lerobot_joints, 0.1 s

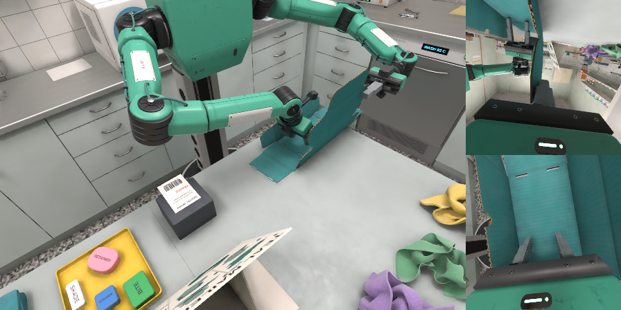R joints 80 20 -99 100 -94 55 -19, 503 81 18, -6 42 -90, 99 14 0, 49. L joints 50 63 -61 89 -19 61 -96, 594 264 155, 9 -99 -10, 100 9 1, 0. Torso joints 653. Camera 997 -460 625, -64 35 -68, 55 83 -10
{"right_j1.pos": 79.5, "right_j2.pos": 19.6, "right_j3.pos": -99.3, "right_j4.pos": 100.1, "right_j5.pos": -94.2, "right_j6.pos": 55.0, "right_j7.pos": -18.9, "right_grip.pos": 45, "left_j1.pos": 50.0, "left_j2.pos": 62.6, "left_j3.pos": -61.1, "left_j4.pos": 89.5, "left_j5.pos": -19.4, "left_j6.pos": 60.7, "left_j7.pos": -96.3, "left_grip.pos": 0, "t1.pos": 652.6}

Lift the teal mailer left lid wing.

{"right_j1.pos": 78.9, "right_j2.pos": 19.2, "right_j3.pos": -99.9, "right_j4.pos": 99.5, "right_j5.pos": -94.7, "right_j6.pos": 54.7, "right_j7.pos": -19.0, "right_grip.pos": 45, "left_j1.pos": 51.1, "left_j2.pos": 58.2, "left_j3.pos": -62.1, "left_j4.pos": 81.9, "left_j5.pos": -18.5, "left_j6.pos": 61.0, "left_j7.pos": -98.1, "left_grip.pos": 0, "t1.pos": 651.5}
